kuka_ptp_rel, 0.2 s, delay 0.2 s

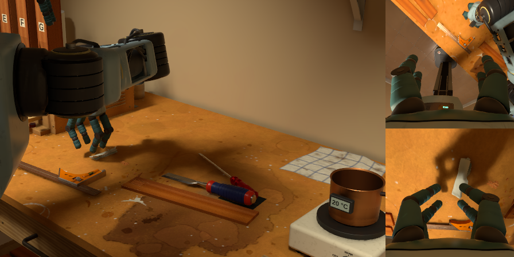R joints 86 28 -101 63 -87 77 -22, 586 -193 919, 0 0 -100, -54 -84 0, 32, tips 18 -23 131, 19 25 132, -19 24 131, -19 -23 131. L joints 133 -13 -114 42 -38 101 -38, 470 -72 1258, 0 0 -100, 0 -100 0, 112, tips 19 66 131, 19 -66 131, -19 -66 131, -19 66 131. Torso joints 743. Camera -824 -377 1496, 93 -5 -36, -5 -100 1

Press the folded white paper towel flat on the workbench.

R: PTP_REL {A1 0.59, A2 1.52, A3 0.17, A4 0.51, A5 0.21, A6 0.57, A7 5.12}
R: GRIP(30.7)
L: PTP_REL {A1 0.06, A2 0.07, A3 0.02, A4 0.15, A5 0.01, A6 -0.05, A7 0.06}
